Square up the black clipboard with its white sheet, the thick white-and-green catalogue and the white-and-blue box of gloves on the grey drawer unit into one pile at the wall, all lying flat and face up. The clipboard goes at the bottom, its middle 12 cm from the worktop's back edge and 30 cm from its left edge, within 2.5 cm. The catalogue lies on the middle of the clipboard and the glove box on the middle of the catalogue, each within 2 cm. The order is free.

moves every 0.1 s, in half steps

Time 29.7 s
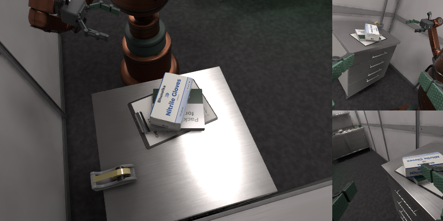C562 R450650421594529483484494401138e379699486 L562640519446533423417497556138e578678629

hold
R507502497502504501500
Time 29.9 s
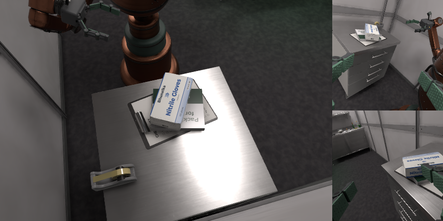C562 R450650421594529483484494402138e379699486 L562640519446533423417497556138e578678629

R517504490505510503500
R531506480510520507500
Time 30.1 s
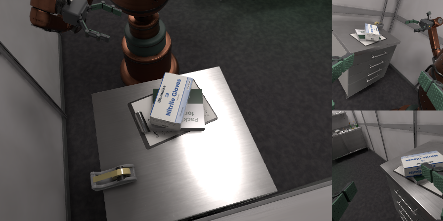C562 R452650420593530480480496402138e379698486 L562640519446533423417497556138e578678629

R543510469515528510500
R549512463515534513500
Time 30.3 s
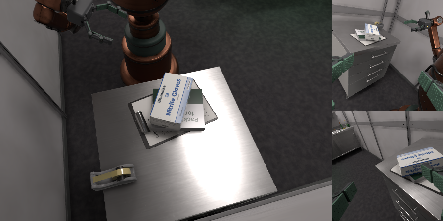C562 R457651417590535473471500404138e378697485 L562640519446533423417497556138e578678629

R551514460515536513500
R552514458517538511500
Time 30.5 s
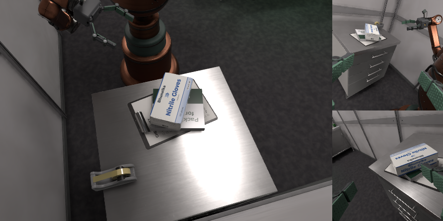C562 R461653413585540465460503408138e376695482 L562640519446533423417497556138e578678629

R552516458517540511500e491470441
R554516459517540511500e497466426
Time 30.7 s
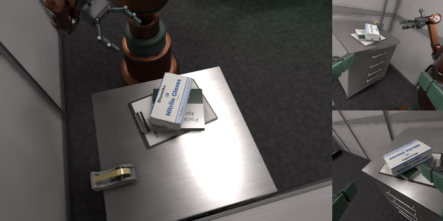C562 R466654409578545457449507414138e375692477 L562640519446533423417497556138e578678629

R553516461517540511500e504462411
R551516460517540511500e512456400
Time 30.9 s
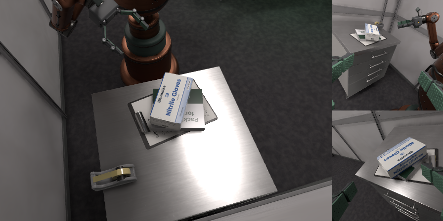C562 R471656405570551450438510422138e375689469 L562640519446533423417497556138e578678629

R550516459515540510500e525452391
R550516459514540512500e537450385
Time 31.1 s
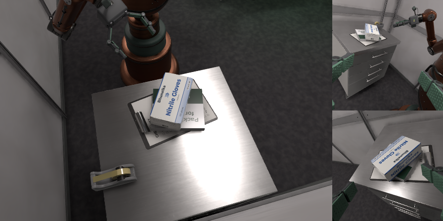C562 R476658401562555444428511431138e377685459 L562640519446533423417497556138e578678629

R548518460514540512500e549446384
R548516460513540509500e557440387
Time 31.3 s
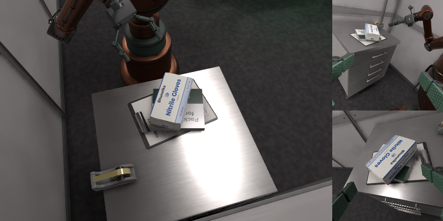C562 R481660398552560440420511442138e381680449 L562640519446533422417497556138e578678629

R547516459513540509500e550416387
R546518461513540509500e543388389
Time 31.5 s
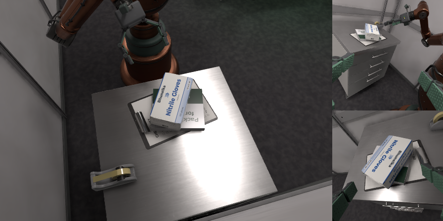C562 R485661394543564436412511453138e386674438 L562640519446533423417496556138e578678629

R546518461513540509500e544362395
R545518462513542509500e553356403
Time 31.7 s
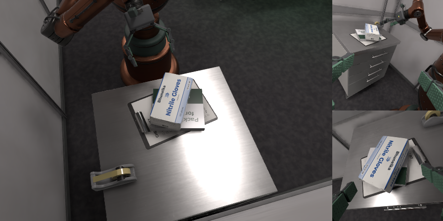C562 R490663390532568434407510466138e390661428 L562640519446533423417497556138e578678629

R545518462512540508500e566358417
R545520462512540508500e580370428
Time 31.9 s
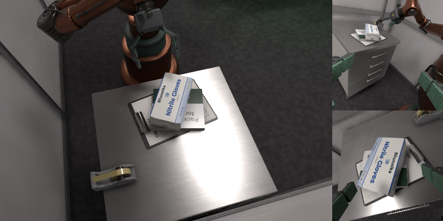C562 R494665386521571433403509479138e396648420 L562640519446533422417497556138e578678629

R541522460512540508500e594404443
R541520460512542508500e605448452
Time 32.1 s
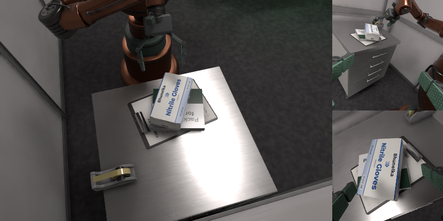C562 R498667382509574433400506493138e405637414 L562640519446533423417496556138e578678629

R543520461513540506500e609478463
R543520464511538505500e604494471
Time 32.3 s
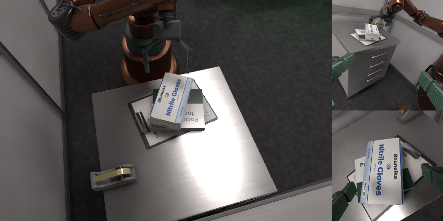C562 R502669379498576435400504507138e415635410 L562640519446533423417497556138e578678629

R540520466508534506500e596500480
R532516474507528504500e577500487
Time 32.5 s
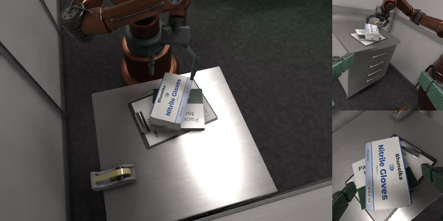C562 R505671375489578438402501519138e425635407 L562640519446533423417496556138e578678629

R524510482505520503500e556496492
R513504492
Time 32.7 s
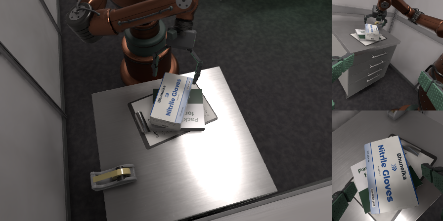C562 R507672374485579440403500525138e431635406 L562640519446533423417496556138e578678629

R505500496500504500500
R500500500
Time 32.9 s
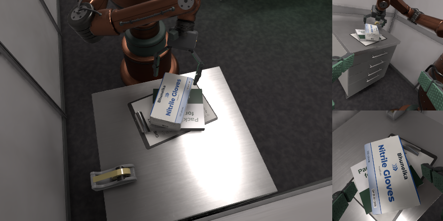C562 R507672373484579440403500526138e432635406 L562640519446533423417497556138e578678629

hold
hold
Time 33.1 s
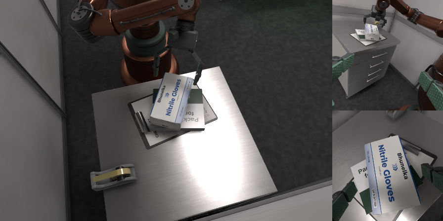C562 R508672374484579440403500526138e432635406 L562640519446533423417496556138e578678629

R500502500501500498500
R496520492504500498500e490492501
